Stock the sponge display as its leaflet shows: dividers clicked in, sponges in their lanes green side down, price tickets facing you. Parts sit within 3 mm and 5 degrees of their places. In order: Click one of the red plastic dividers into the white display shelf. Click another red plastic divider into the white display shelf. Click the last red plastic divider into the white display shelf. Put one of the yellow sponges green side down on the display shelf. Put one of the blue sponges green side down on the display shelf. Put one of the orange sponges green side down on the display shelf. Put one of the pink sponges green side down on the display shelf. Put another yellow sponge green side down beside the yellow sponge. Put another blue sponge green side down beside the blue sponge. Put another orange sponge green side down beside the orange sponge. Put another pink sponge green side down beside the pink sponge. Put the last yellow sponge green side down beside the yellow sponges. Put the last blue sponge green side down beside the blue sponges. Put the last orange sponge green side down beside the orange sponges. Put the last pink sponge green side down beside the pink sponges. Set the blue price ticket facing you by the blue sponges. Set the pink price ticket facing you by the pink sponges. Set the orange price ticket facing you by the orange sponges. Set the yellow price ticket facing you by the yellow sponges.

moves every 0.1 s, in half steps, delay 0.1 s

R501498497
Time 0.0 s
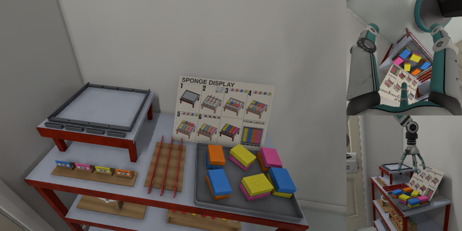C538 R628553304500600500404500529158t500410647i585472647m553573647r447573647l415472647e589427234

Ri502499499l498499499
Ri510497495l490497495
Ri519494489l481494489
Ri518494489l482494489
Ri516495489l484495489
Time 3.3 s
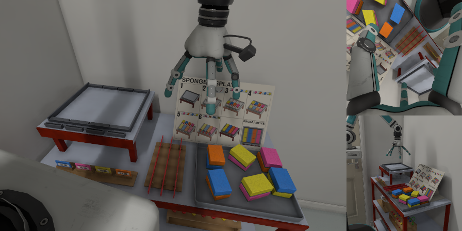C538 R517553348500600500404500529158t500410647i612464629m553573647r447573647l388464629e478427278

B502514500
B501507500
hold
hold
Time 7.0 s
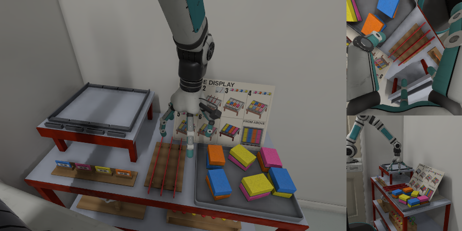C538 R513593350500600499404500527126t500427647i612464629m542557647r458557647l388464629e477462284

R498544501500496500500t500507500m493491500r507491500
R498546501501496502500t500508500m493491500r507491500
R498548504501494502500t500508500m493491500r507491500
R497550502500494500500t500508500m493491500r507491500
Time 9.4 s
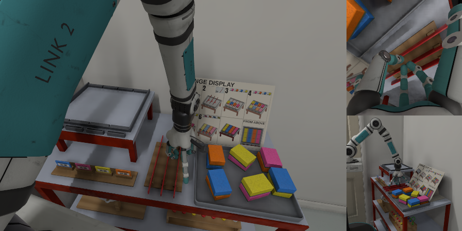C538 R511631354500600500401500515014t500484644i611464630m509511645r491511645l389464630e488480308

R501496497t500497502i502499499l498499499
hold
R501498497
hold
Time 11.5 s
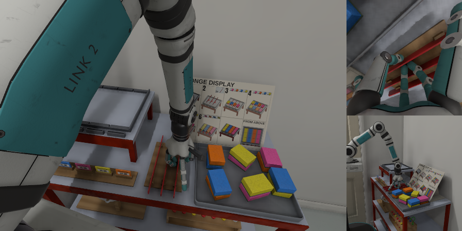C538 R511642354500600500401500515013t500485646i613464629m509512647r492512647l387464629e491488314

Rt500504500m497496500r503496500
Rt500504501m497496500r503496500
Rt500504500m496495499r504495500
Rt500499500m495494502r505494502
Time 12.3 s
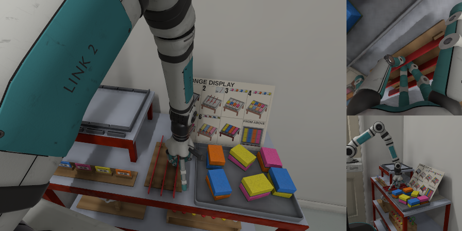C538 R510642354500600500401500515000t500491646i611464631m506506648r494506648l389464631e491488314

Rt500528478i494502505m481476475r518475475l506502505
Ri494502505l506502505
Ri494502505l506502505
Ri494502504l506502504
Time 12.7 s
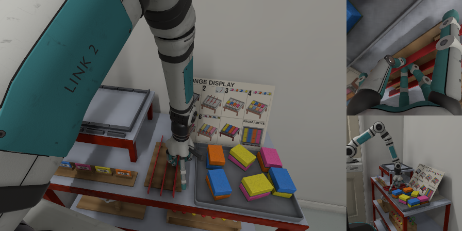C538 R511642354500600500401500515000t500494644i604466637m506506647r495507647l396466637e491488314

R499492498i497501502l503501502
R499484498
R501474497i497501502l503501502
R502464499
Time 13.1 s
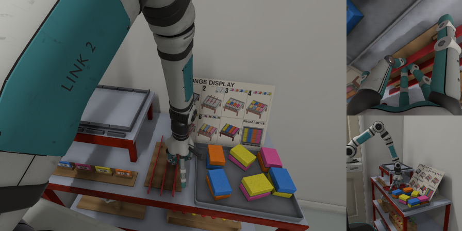C538 R510640353500600500401500515000t500494644i599468640m506507647r495507647l401468640e490487313

R499454498
R493444500
R482436505499500503500
R470432508501500504500
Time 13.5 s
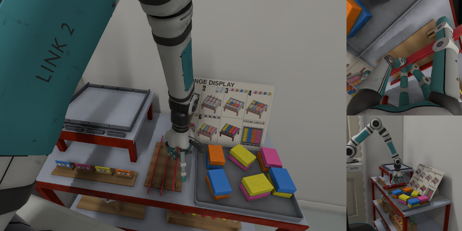C538 R509630354500600500401500515000t500494644i596469642m506507647r495507647l404469642e487480308

R457430512501500504500
R450428515500500507500
R445426515500500507500
R444424516500500507500
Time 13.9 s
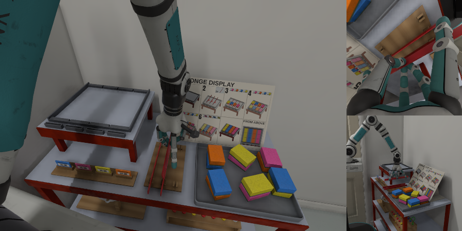C538 R500615357496600501401496515000t500494644i596469642m506507647r495507647l404469642e480472301

R441426520500498507500
R440432526501500509500
R439442534501500509500
R434452545500500507500
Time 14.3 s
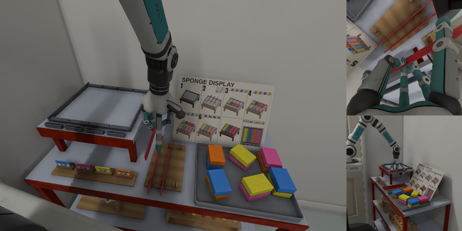C538 R485598363491600501402491515000t500494644i596469642m506507647r495507647l404469642e471464293

R433468555502500506500
R435482561502500506500
R440492565
R443498565501500504500
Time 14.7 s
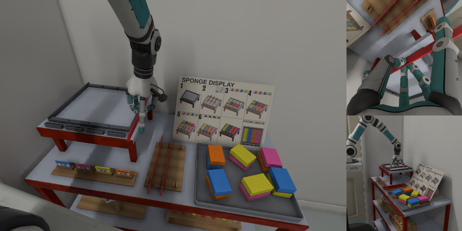C538 R470594377488599501402488515000t500494644i596469642m506507647r495507647l404469642e466467298

R447498560502500506500
R450498555
R457496551502500503500
R461498546502500503500
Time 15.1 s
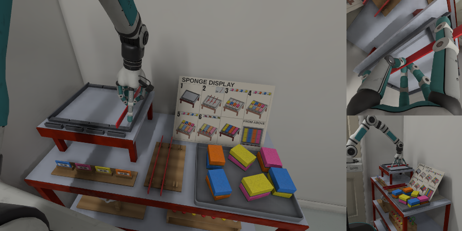C538 R459594389485599502402485514000t500494644i596469642m506506647r495507647l404469642e463472306

R464498539502500503500
R467498534
R473504528501500502500t500526480m481475475r519475475
R480512521
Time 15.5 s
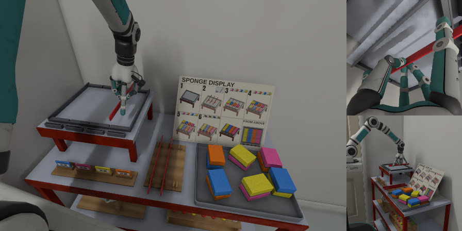C538 R452594398484599502402484514000t500494644i596469642m506506647r495507647l404469642e460476311

R491518511501500502500
R497518502
R501514497501500502500
R502508496
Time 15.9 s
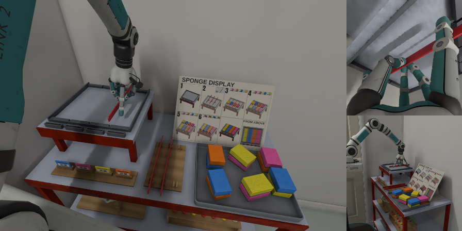C538 R450598399483599502402483514000t500494644i596469642m506507647r495507647l404469642e460479313

R503504498
hold
R501498497
hold
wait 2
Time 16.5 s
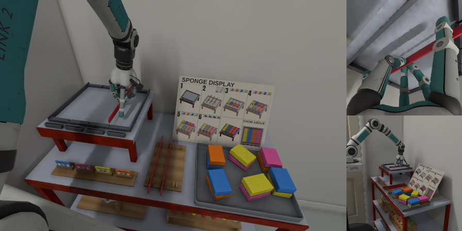C538 R450599399483598503403483514000t500494644i596469642m506507647r495507647l404469642e460479314

hold
R499500496
R500504493
R500506493
R501504494499500503500
R499504496
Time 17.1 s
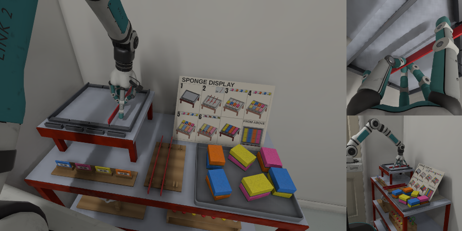C538 R450601399483598503403482514000t500494644i596469642m506507647r495507647l404469642e460479314

R502504496
hold
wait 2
R501500497
hold
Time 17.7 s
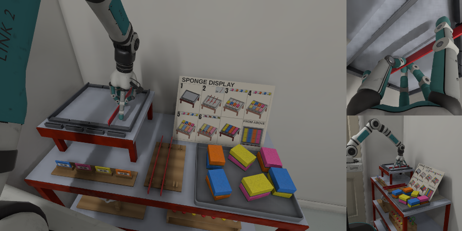C538 R450601398482598502403482514000t500494644i596469642m506507647r495507647l404469642e460480314

R501504497
R502504499
R501506497
R501506497
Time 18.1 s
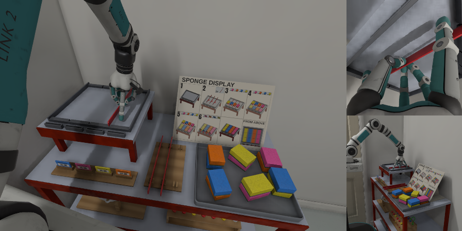C538 R450603398482598502403482514000t500494644i596469642m506507647r495507647l404469642e460480315

R501506497
R499504498
R499504498
R501506497
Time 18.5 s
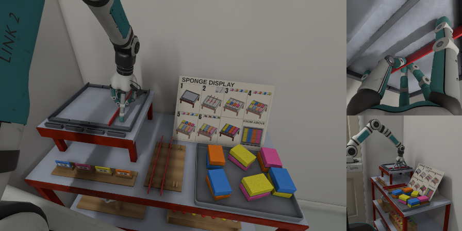C538 R450604398482598502403482514000t500494645i596469642m506506647r495506647l404469642e460481315

hold
R501504497m480475474
hold
R499504498
hold
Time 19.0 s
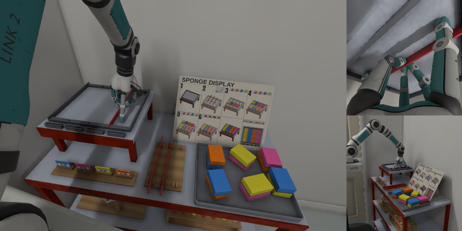C538 R450605398482598502403482514000t500494644i596469642m506506647r495507647l404469642e460481316

hold
hold
R499506498
R501508497
R501510497
hold
R499512498
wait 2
R499510498
R499508498
R499506498
R501502497
R501500497
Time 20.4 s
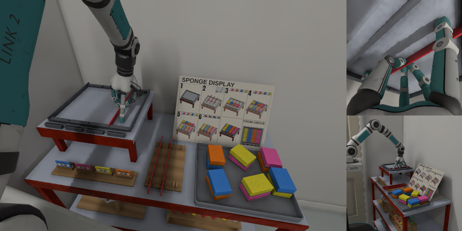C538 R450605398482598502403482514000t500494644i596469642m506506647r495507647l404469642e460481316

R501498497
R502496499
R502494499
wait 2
Rt500514491m488487489r510487490
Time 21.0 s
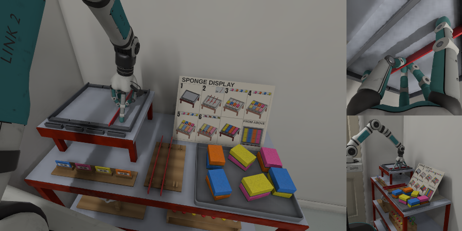C538 R450605398482598502403482514000t500493645i596469642m506506647r495507647l404469642e460481315

Rt500500499m500499500r500499500
Rt500499500m500501500r500501500
Rm500500499r500500499
Rt500500499m500500499r500500499
R501498497t500500499m500500499r500500499
Rt500498499m500501499r499501499
Rm500501499
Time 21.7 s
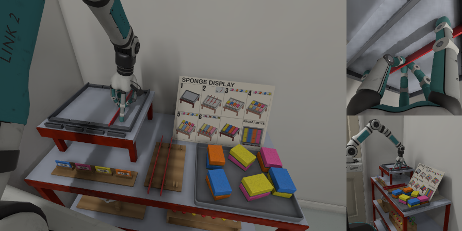C538 R450604398482598502403482514005t500490645i596469642m508509648r493509648l404469642e460481315

hold
Ri504499497m501502500r499502500l496499497
R501494497t500497502i509497494m501503500r498503500l491497494
R501486497501500497500i510497493l490497493
R503476498t500495502i510497492m502503500r498503500l490497492
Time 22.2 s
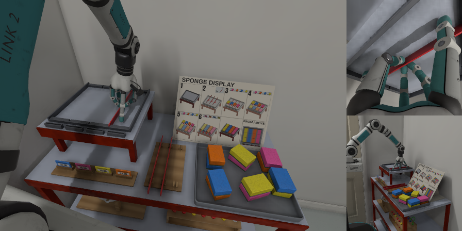C538 R450604398482598502403482514010t500488645i602467639m508511647r491511647l398467639e460480315

R503468498499500496500i507498494l493498494
R508460494500500493500
R514456486499500491500i503499497l497499497
R530462473499500491500i504499497l496499497
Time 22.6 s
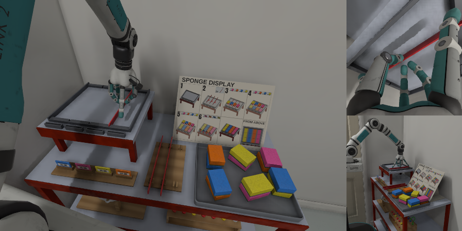C538 R451597398486599502402486514017t500484647i607465635m510513647r490513647l393465635e459476311

R549480458498500494500
R564492448499500496500
R572496442498500494500i504498497l496498497
R572496439498500494500i504498496l496498496
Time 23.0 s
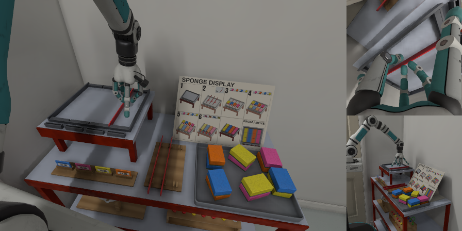C538 R462593389491600502401491514017t500483647i609465633m510513647r490513647l391465633e463471304

R571498437498500494500
R573500436498500494500
R573500436498500494500
R571504437498500494500
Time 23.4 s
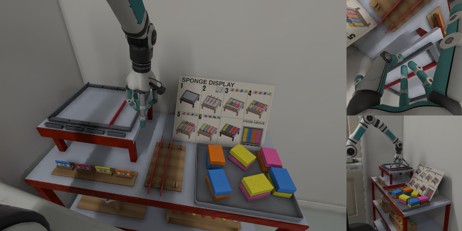C538 R478593376495600501401495515017t500483647i612463630m510513647r490513647l388463630e468466296

R570512439500500493500
R563530443498500494500
R551552451
R538568460498500497500
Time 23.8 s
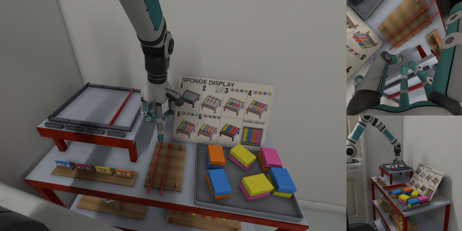C538 R492598364499600500401499514017t500483647i612463630m510513647r490513647l388463630e472465294

R526574470501500497500
R518574476
R516570477
R514566481
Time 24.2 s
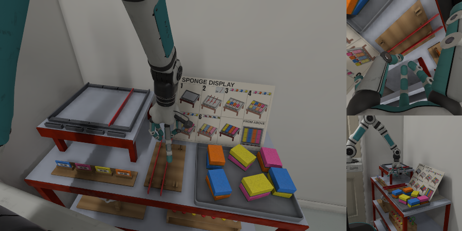C538 R497612359499600500401499514017t500483647i612463630m510513647r490513647l388463630e476469299

R510562483
R507558488
R504554492
R504548495
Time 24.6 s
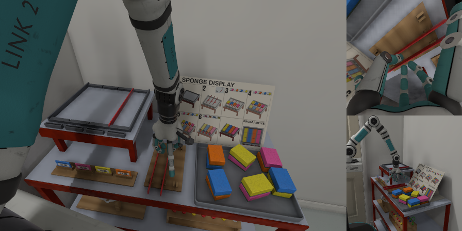C538 R499628355500600500401500514017t500483647i612463630m510513647r490513647l388463630e481478308

R502542496
R502536499
R502532499
R501526497
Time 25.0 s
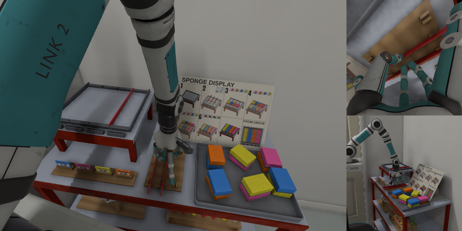C538 R499637355500600500401500514017t500483647i612463630m510513647r490513647l388463630e483483313

R501522497
R501516497
R501510497
R502506499
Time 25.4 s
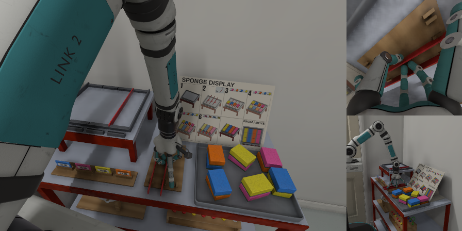C538 R499641355500600500401500514017t500483647i612463630m510513647r490513647l388463630e484486315

hold
hold
Rt500502500m498498500r502498500
Rt500505500m496496500r504496500
Rt500505500m496496500r504495500
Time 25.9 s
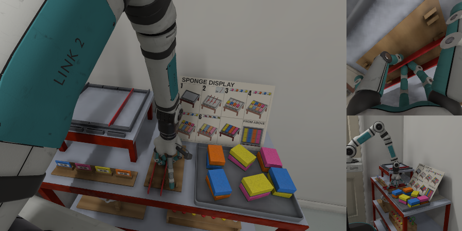C538 R499642355500600500401500514015t500484647i612463630m510513647r490513647l388463630e484487316

Rt500505500m496495500r504495500
Rt500505500m496495499r504495499
Rt500505500m496494501r505494501
Rt500503499m495494501r505494501
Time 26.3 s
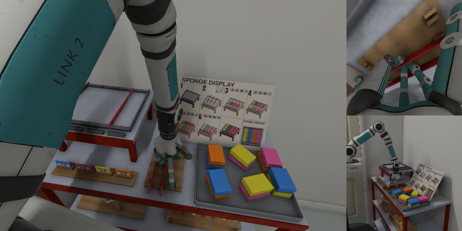C538 R499642355500600500401500514005t500490647i612463630m507509648r493509648l388463630e484487316

Rt500512491i498501502m492490491r508489491l502501502
Rt500524481i495502505m485481480r515481480l505502505
Rt500531473i494502505m481476471r519476471l506502505
Rt500529476i494502505m481477475r518476475l506502505
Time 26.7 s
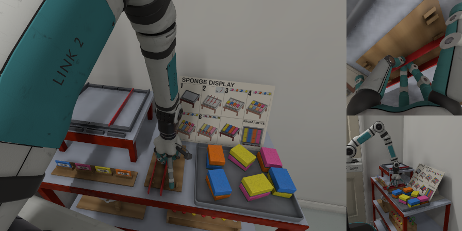C538 R499642355500600500401500514000t500493645i610464632m506506648r495506648l390464632e484487316

Ri494502505m482475476l506502505
Rt500527478i494502505r518475476l506502505
R499496498i494502505l506502505
R499492498
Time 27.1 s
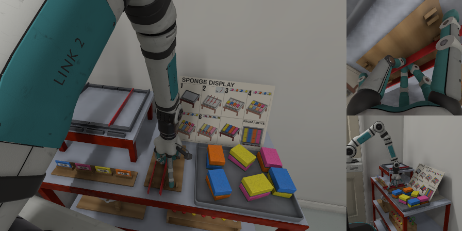C538 R499642355500600500401500514000t500494644i604466637m506507647r495507647l396466637e484487316

R501484497
R501474497
R501466497
R501456497
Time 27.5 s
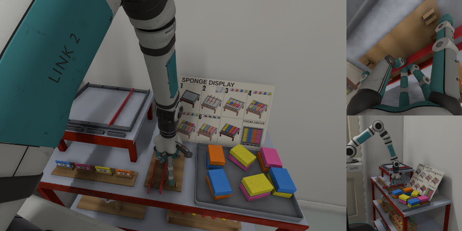C538 R499638355500600500401500514000t500494644i600468640m506507647r495507647l400468640e483483313

R499448498
R497438499
R496428501
R491418504499500503500
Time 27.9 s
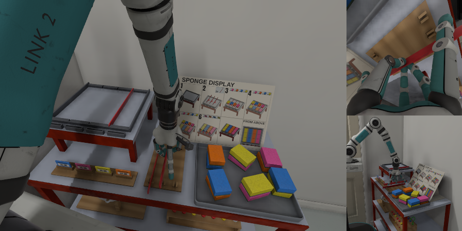C538 R499628355500600500401500514000t500494644i600468640m506507647r495507647l400468640e481477308

R486412507
R482410510499500503500
R480410509499500503500
R475414512501500504500
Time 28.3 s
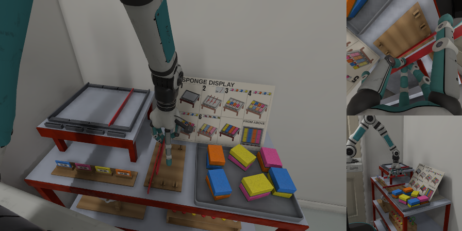C538 R495608357498600500401498515000t500494644i600468640m506507647r495507647l400468640e474466294

R466422521501500504500
R449444532499500506500r518476477
R435468544500500507500
R427486549
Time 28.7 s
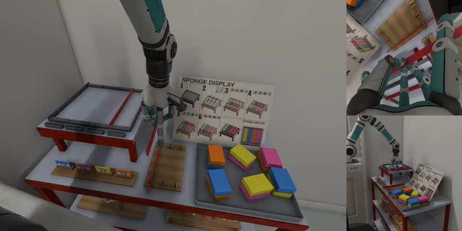C538 R486594363495600500401495515000t500494644i600468640m506507647r495507647l400468640e469463290

R424494549502500506500
R424498549502500506500
R426498548502500506500
R430500547502500506500
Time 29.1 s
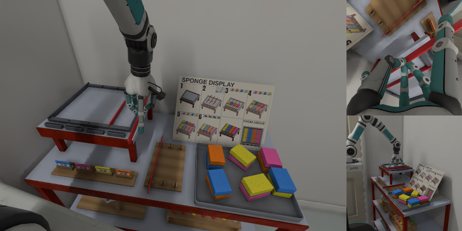C538 R472593373492600501401492515000t500494644i600468640m506507647r495507647l400468640e465465294

R433498548502500506500
R436498545502500506500m481478477r518478477
R440498540502500506500
R443498536502500506500
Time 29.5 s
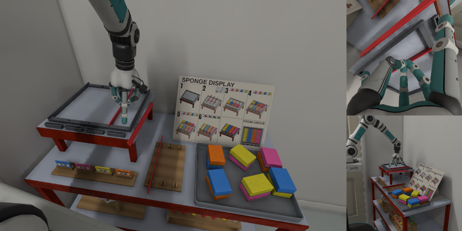C538 R456593383489599501402489515000t500499642i600468640m506504646r495504646l400468640e461469301

R447496536502500506500
R450498534
R452498532502500503500
R456498527502500503500
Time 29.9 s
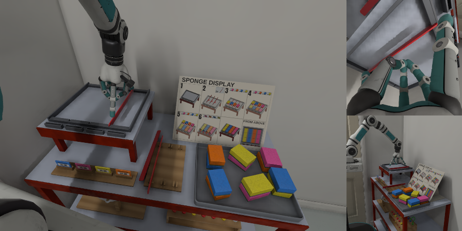C538 R443593392485599502402485515000t500499642i600468640m506504646r495504646l400468640e456474307

R459498525501500504500
R465502523501500504500
R468504521
R474512515502500503500
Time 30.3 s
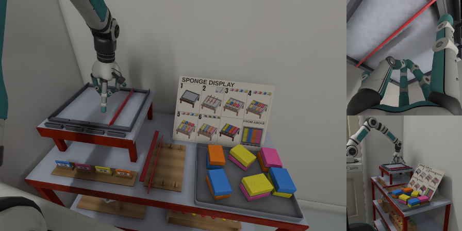C538 R434593399483599502403483514000t500499642i600468640m506504646r495504646l400468640e453477311

R482518510
R492522503
R497520499
R501518497
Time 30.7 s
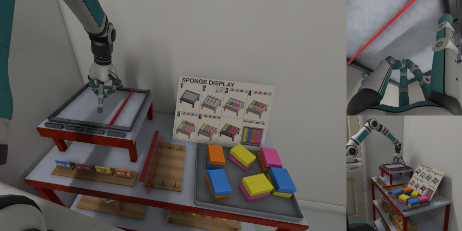C538 R431598401482598503403482514000t500499642i600468640m506504646r495504646l400468640e452480314

R501514497
R502510499
R501506497
R502502496
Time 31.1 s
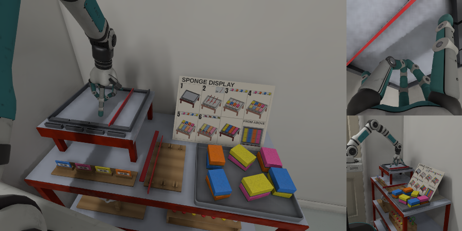C538 R430601401482598503403482514000t500499642i600468640m506504646r495504646l400468640e452481315

hold
R502498499
hold
Rt500522482m481479478r518478478
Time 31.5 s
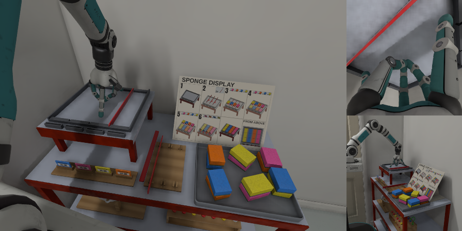C538 R430601401482598503403482514000t500499642i600468640m506504646r495504646l400468640e452481315

R502490496t500514489i503499497m486485485r513485485l497499497
R502482496499500498500t500498499i509497493m496498495r503498495l491497493
R503470498499500496500t500486504i508497493m503508500r496508500l492497493
R507464496500500493500t500485505i509497492m503509501r495509501l491497492
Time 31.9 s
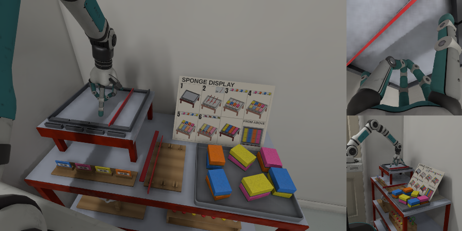C538 R431600401482598502403482514000t500498642i602467638m507505646r495505646l398467638e452481315

R520464484i507498494l493498494
R537474473498500494500m502504501
R554484461498500494500
R564494455499500496500
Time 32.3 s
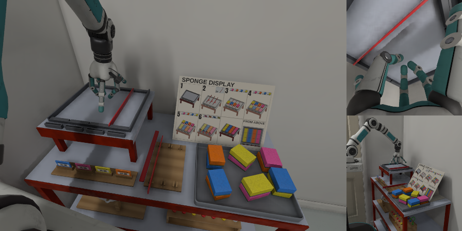C538 R435593398487599502402486514017t500483647i612464630m510513647r490513647l388464630e453476311

R573498448499500496500
R578500445498500494500
R578498445498500494500
R578498445498500494500
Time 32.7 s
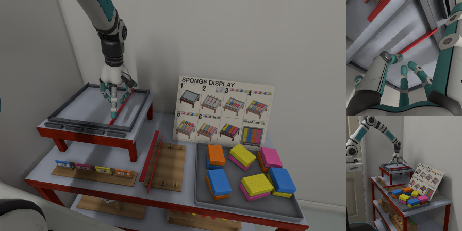C538 R450593388490600502402490514018t500483647i613463629m510514647r489514647l387463629e458471304

R578500445498500494500
R580500444498500494500
R578498445498500494500
R578498445500500493500
